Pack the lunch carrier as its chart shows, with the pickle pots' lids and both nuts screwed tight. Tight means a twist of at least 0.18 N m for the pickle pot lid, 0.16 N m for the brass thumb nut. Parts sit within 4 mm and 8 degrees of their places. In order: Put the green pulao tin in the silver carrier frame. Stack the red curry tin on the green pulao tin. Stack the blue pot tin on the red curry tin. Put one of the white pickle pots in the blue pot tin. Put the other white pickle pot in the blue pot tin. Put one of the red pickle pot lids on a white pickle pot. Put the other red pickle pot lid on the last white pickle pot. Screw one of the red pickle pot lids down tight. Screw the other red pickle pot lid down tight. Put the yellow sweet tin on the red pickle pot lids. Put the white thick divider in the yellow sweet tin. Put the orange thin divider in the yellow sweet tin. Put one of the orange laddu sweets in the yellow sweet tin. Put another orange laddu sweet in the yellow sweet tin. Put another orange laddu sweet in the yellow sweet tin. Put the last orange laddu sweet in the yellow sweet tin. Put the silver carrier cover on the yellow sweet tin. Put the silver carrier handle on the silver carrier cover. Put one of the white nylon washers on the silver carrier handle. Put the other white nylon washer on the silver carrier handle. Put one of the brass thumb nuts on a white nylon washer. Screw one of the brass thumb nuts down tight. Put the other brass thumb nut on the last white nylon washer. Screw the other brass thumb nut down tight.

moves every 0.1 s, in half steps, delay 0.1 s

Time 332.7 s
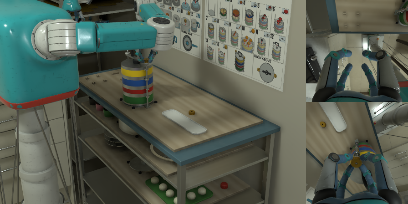C523 R490629670500600500423500564028t500477622i520500621m500518621r479500622e504586599 L409611733500600500597500476038t500526623i526500623m500474623r475500623e338552749

Rt500499501i504500501m500505501r496500501
Rt500498501m500506502
Ri504500502r497500501
Rt500498500m500504501
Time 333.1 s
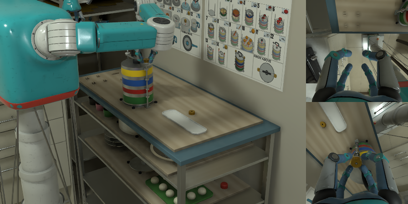C523 R490629670500600500423500564034t500476623i523500622m500523623r476500623e504586599 L409611733500600500597500476038t500526623i526500623m500474623r475500623e338552749

Ri502500501
R498496498500482500500t500499500r499500500
R500496498500450500500
R502496498500428500500
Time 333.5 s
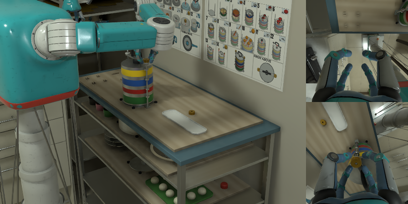C523 R490629670500600500413500549037t500474623i525500623m500525623r475500623e504586599 L409611733500600500597500476038t500526623i526500623m500474623r475500623e338552749

R500496498500422500500
R498496498500420500500
R498496500500420500500
R498496500500440500500
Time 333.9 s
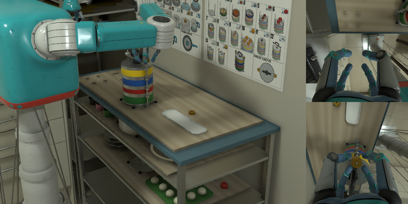C523 R491629669500600500400500491037t500474623i525500623m500525623r475500623e504585598 L409611733500600500597500476038t500526623i526500623m500474623r475500623e338552749

R498496498500472500500
hold
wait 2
Rt500508500i492500500m500492500r507500500
Rt500511500i488500500m500489500r511500500
